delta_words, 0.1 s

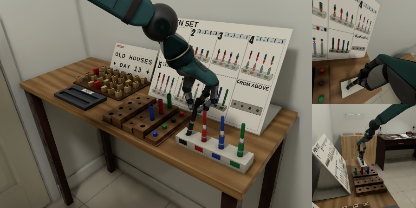R 80 338 588, -15 98 8, 99 16 -1, 2, tips 15 37 124, 25 52 125, 6 56 125. Camera 1257, -3 48 87, 100 7 0

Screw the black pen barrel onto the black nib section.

R left 8 near 11 tipaway 4 cw 7 tipright 4 close 2t501513495i498496499m500492497
